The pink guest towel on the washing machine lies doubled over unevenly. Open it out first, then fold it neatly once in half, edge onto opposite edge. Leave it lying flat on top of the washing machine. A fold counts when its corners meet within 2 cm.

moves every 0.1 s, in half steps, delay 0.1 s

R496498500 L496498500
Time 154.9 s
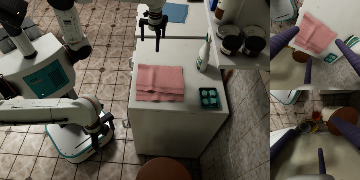C554 R452696328500600500577500564116e354625325 L516675452500600500577500563116e419595443

hold
R498494500
R498488500e504494500 L498498500e506492496
R498484502e504488498 Le508486494
R496482500e502484498 Le508482494
R496480500e502482498 L496500502e508480494
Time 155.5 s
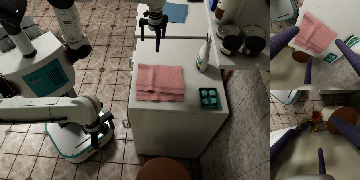C554 R452694327500600500577500564116e354622325 L516675451500600500577500564116e420593442

R496474500e504478500 Le508478494
R498470500e504474500 Le510474494
R498466500e504472500 Le512472494
R496464502e504468498 Le512468494
R496462502e504466498 Le514466493
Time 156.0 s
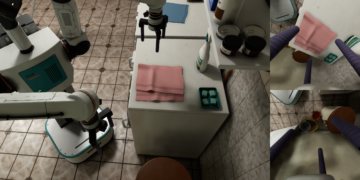C554 R452685328500600500577500564116e354614325 L516676452500600500577500563116e422585441

R498460500e504464498 Le516464493
R498458500e504462500 Le516464493
R496456500e504462500 Le516464493
R496456500e502462500 Le518464495
R496454500e504460500 Le518464495
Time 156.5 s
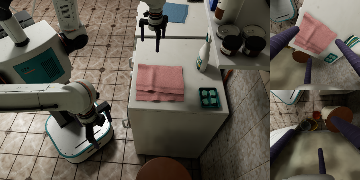C554 R452675327500600500577500564116e354605325 L516676452500600500577500563116e425577440

R498454500e504460500 Le520464493
R498456502e504460500 Le522464493
R496456502e504460500 Le522464495
R496456500e504462500 Le522466495
R496458500e504464500 Le522468495
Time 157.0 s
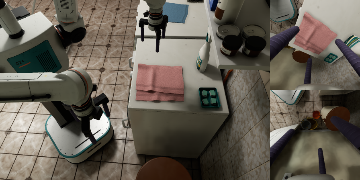C554 R452662327500600500577500564116e354591325 L516676451500600500577500563116e431564439

R496460500e504464500 Le522468495
R496462500e504464498 Le524468495
R498464500e504466496 Le524468495
R498468500e506470498 Le522472495
R496472500e504474500 Le518478495
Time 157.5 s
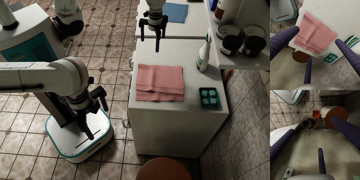C554 R452653327500600500577500564116e354582325 L516676452500600500577500564116e436557439

R496476502e504478500 Le516482497
R496478502e504484500 L496496500e514486497
R496480500e504488500 Le512490496
R496486500e504492500
R496490500e504496500 L498494500
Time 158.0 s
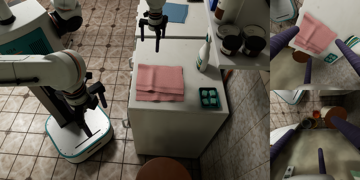C554 R452647327500600500577500564116e354575325 L516676451500600500577500563116e439551438

hold
hold
hold
R488498494 L502510488502508488493
R478498487 L509526474507518478487
R475498483 L511530468509522474500
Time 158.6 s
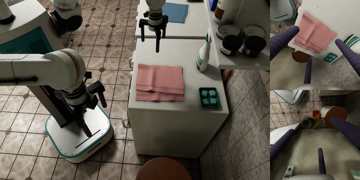C554 R451647327500600500577500563116e352575324 L518678450506600501580495560116e438551436

R475498481 L511528466509520472483
R477496483 L513528468507520472500
R476496487 L513528470507520474494
R476498487 L513528470507520474500
R477498485 L511528468507522472493
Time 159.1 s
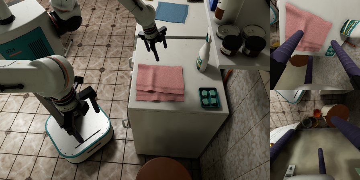C554 R445647322500600500577500564116e346575321 L522686441530595506586470542089e437552432

R477498483 L511526468507522472500
R477498483 L511526468507520472494
R477498483 L511526466507520472500
R477498483 L511526466509520474493
R477498483 L513526466509522474500
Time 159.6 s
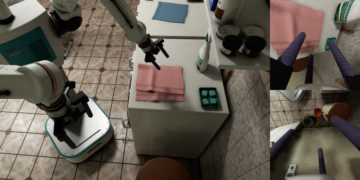C554 R439646317500600500577500564116e340575319 L526695432554584504582446522071e443556427

R477498483 L511526466507522472494e541532472
R477498485 L511526466505520472500e541538464
R476498487 L511524468507520474493e536548447
R477498485 L511524466507522474500
R477498483 L511528466507520474500
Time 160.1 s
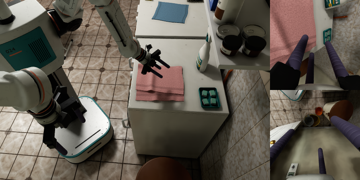C554 R434647312500600500577500564116e335575317 L530702422573568497568427501056e452567415

R477498483 L515542479505512484500
R477498483 L522554491
R479498485 L526558499
R480498489 L524554501
R486498493 L514532503
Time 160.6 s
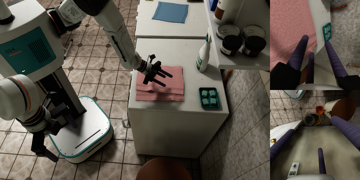C554 R428647307500600500577500564116e329575315 L536716418579562494561421494056e463584405

hold
hold
hold
hold
L500500500
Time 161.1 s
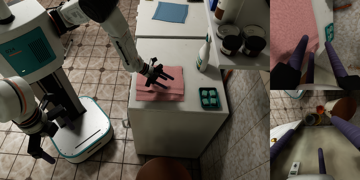C554 R427646307500600500577500564116e329575315 L537719418579561493561421495056e464586405

R498498502
R496496502 L498498502
hold
hold
hold
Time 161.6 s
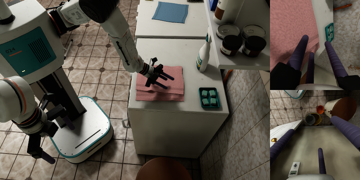C554 R427646307500600500577500564116e329575315 L537719418579561493561421495056e464586405

hold
L498500500
L498504500e508508502
L498508500
L500510500498500500500
L500510500
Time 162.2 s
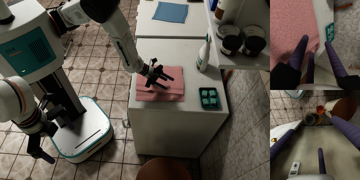C554 R427646307500600500577500564116e329575315 L537721417579561493561421495056e466587405

L498510502
L496508502
L498508500
L498508500
L498510502
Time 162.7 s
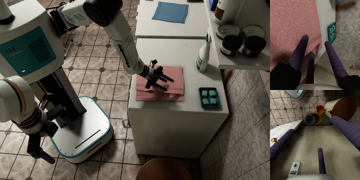C554 R427646307500600500577500564116e329575315 L537724417579561493561421495056e467590404

L498510502
L498508500
L498508500
L498508502
L498510502
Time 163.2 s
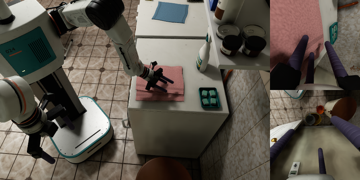C554 R427646307500600500577500564116e329575315 L537727417579561493561421495056e468593403

L498510500
L498510502
L498498502
hold
hold
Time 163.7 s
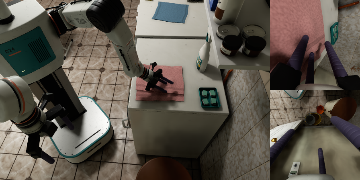C554 R427646307500600500577500564116e329575315 L537727417579561493561421495056e468594403

hold
hold
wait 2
L498502502502500500492
L498504502
L496504502500500502485
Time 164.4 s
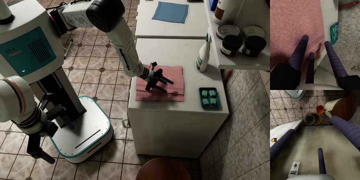C554 R427646307500600500577500564116e329575315 L537728417579561493561421495053e468594402

L496504502
L496504502500500500491
L496504502
L496504500500500500493
L494504502
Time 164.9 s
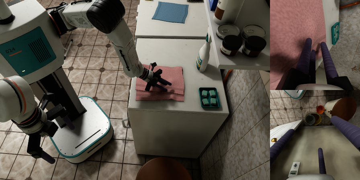C554 R427646307500600500577500564116e329575315 L536729418579562494561421495027e468595402

L496504502500502500491
L494504502
L496504500500500500483
L494506500
hold
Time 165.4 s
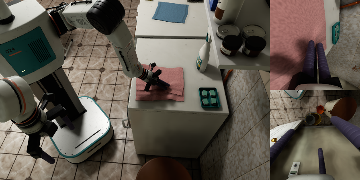C554 R427646307500600500577500564116e329575315 L536730418579561493561421495009e468596401

L496504502
hold
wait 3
L498502504498500502500
L499484518486500505500
L501466534472500507500
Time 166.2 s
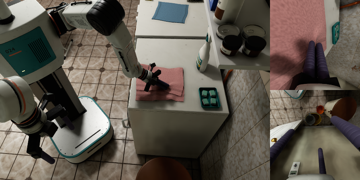C554 R427646307500600500577500564116e329575315 L535729418579561492561421496009e470594405

L502462542464500505500
L502468542464500503500
L502474540466500503500
L501480538468500501500
L499488524480500501500e526500563
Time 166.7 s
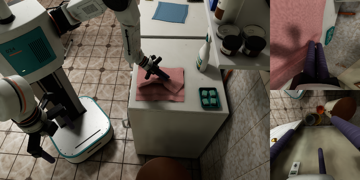C554 R427646307500600500577500564116e329575315 L536721429576559474565427521009e482587431

L498494508492502500500
hold
hold
hold
hold
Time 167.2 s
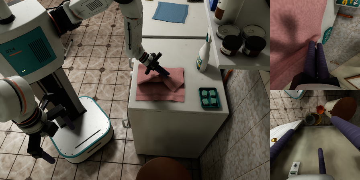C554 R427646307500600500577500564116e329575315 L536720431576557469565428525009e484587435

L496496502
hold
hold
L498496500
hold
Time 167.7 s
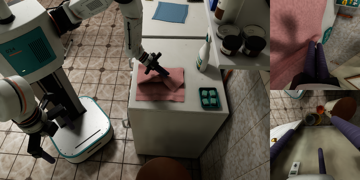C554 R427646307500600500577500564116e329575315 L536720431576558469565428525009e484587435

hold
hold
hold
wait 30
L499488516486498499500
L501480532472498501500
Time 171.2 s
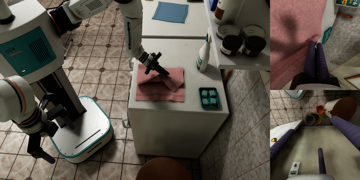C554 R427646307500600500577500564116e329575315 L536719432576556468565429528008e484586438

L502480540466500501500
L502484540466500501500
L501488538466500503500
L501490536466500503500
L501492536466500501500
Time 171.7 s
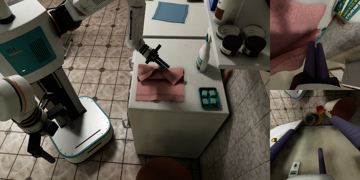C554 R427646307500600500577500564116e329575315 L537716443575545452566443549008e490590461

L499492536468500501500
L500492546472502501500
L502492558476502501500
L503494574486500501500
L505494588
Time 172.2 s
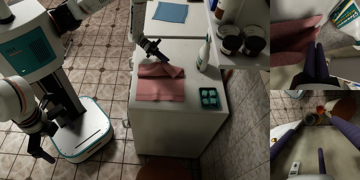C554 R427646307500600500577500564116e329575315 L538715457574534442567457561008e492596477

L506496594
L506500596
L504504598
L506508598
L506510596e498532548
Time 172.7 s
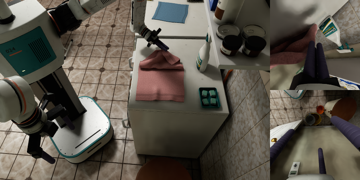C554 R427646307500600500577500564116e329575315 L541716484574534442567457560008e493603485

L504512594e498536546
L504512594e498542544
L505512588
L502506554
hold
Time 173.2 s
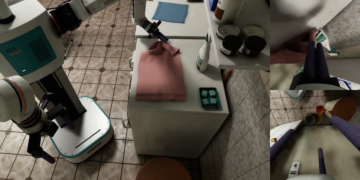C554 R427646307500600500577500564116e329575315 L542720507574534442567458560008e492612496

hold
hold
hold
hold
hold
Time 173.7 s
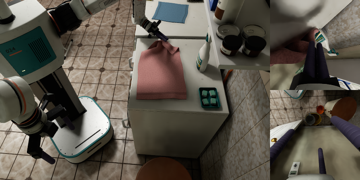C554 R427646307500600500577500564116e329575315 L542719507574534442567457561008e492612496

hold
hold
hold
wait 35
L508492510500500498540
L517486519500500498540
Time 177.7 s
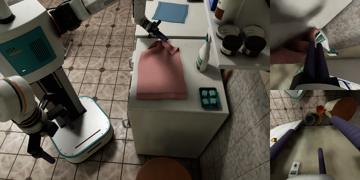C554 R427646307500600500577500564116e329575315 L543719507574534442567457561008e492612496

L513490515498500498540
L502494508498500500540
L498496512500500500517
L497494522504500500500
L494490546514500499500
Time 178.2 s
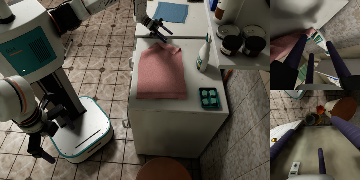C554 R427646307500600500577500564116e329575315 L545718511574533442567457561064e492613497

L492486562526500497500
L488482550532500497500
L485478529532500497500
L483474513532500495500
L484474505534500495500
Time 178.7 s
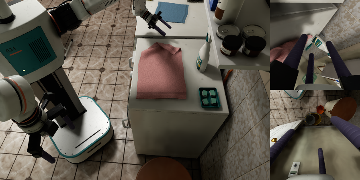C554 R427646307500600500577500564116e329575315 L543714522575544451566443549064e493610492

L484472503534498497500
L482472499532498497500
L478472495532500499500
L476472493532502501500
L476472489532504503500
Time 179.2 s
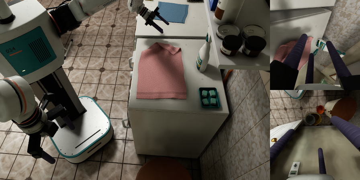C554 R427646307500600500577500564116e329575315 L538707523576557469564428526064e494599472

L474474487532504505500
L473476485532502505500
L473478485532502505500
L473480485530500507500
L475484485528500507500e485494419
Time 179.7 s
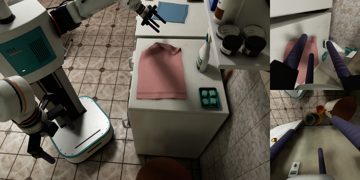C554 R427646307500600500577500564116e329575315 L532701519573567485568427504064e492595455

L484490489518500503500
hold
hold
hold
hold
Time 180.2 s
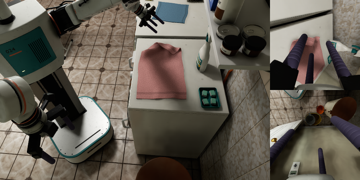C554 R427646307500600500577500564116e329575315 L529699517571570494570429494064e490594444

hold
L496494498
L498494498
hold
hold
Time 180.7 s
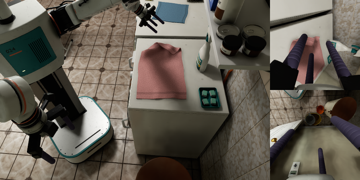C554 R427646307500600500577500564116e329575315 L529699517571570494570429494064e490594444

hold
L482518497512506504500
L470538495524512509500
L468544493528514507500
L470544491528514505500
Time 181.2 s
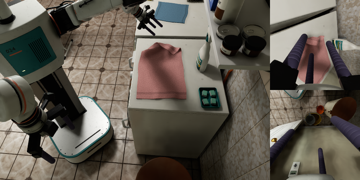C554 R427646307500600500577500564116e329575315 L525706516568574499572434479064e492599440

L474548489528512505500
L479554485526512505500
L487564475516508503500
L493570472506502500500
L497546484
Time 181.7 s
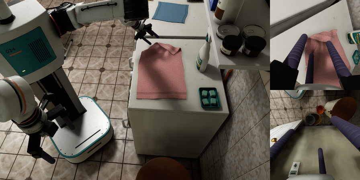C554 R427646307500600500577500564116e329575315 L521721511566575507571441462064e494609433

hold
L496498500
hold
hold
hold
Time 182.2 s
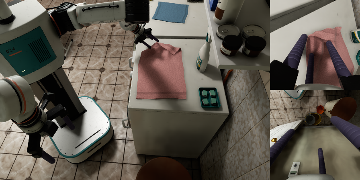C554 R427646307500600500577500564116e329575315 L521725509566575507571441462064e495613433

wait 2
L498498502
hold
L498498500
hold
L498500500
L498504500
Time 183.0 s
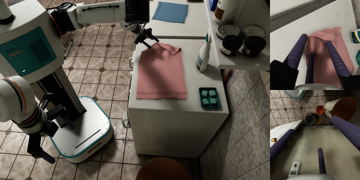C554 R427646307500600500577500564116e329575315 L521725510566575507571441462064e495613433

L496508498502500500500
L496508498
L496508500
L496510500
L498496500
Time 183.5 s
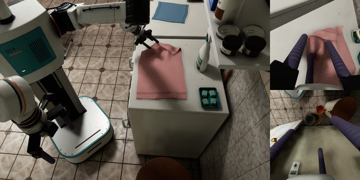C554 R427646307500600500577500564116e329575315 L521727509566575508571441461063e495615433

L498496502
hold
hold
hold
hold
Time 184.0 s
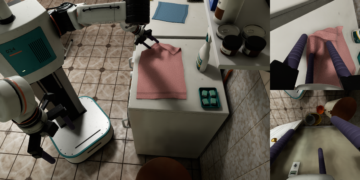C554 R427646307500600500577500564116e329575315 L521727509565575508571442461064e495614433

L489498518
L481498537
L478500545
L480500545
L482498545
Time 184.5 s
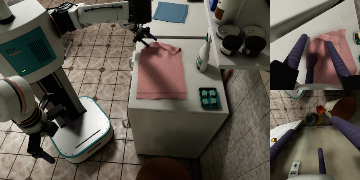C554 R427646307500600500577500564116e329575315 L518727517565575508572442461064e497617438

L486498546
L488500546
L490498544
L495498528
hold
